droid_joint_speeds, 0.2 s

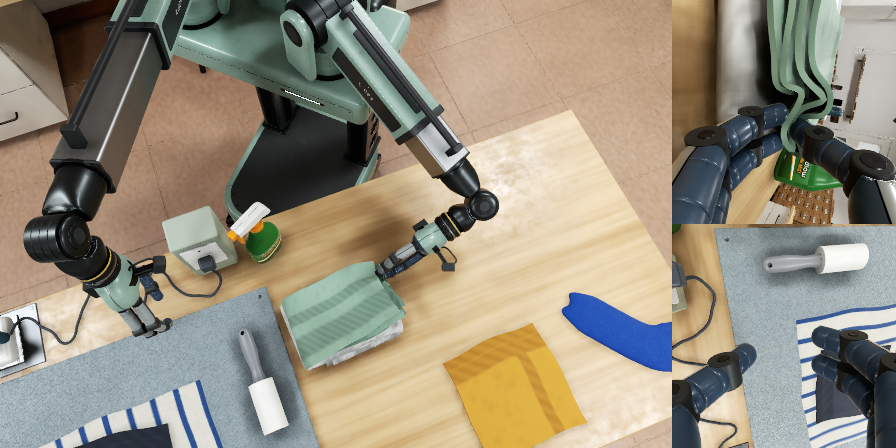R joints -22 104 268 13 -92 -20, 693 148 1154, 10 29 -95, 71 65 27, 40, tips 0 -29 146, 12 28 146, -12 28 146. L joints 67 68 79 67 -93 66, 418 466 949, 77 -54 -34, 28 -19 94, 0, tips 0 12 147, 12 -5 147, -12 -6 147. Torso joints 707. Camera 700 507 2008, -30 -16 -94, -41 91 -2

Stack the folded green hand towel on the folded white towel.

[0.00, 0.00, 0.000, 0.00, 0.00, 0.00, 0.68, 0.000, 0.000, 0.000, 0.000, 0.000, 0.000, 0.000, 0.000, 0.000, 0.05, -0.03, -0.035, 0.01, -0.01, -0.05, 1.00, 0.000, 0.000, 0.000, 0.000, 0.000, 0.000, 0.000, 0.000, 0.000, 0.000]
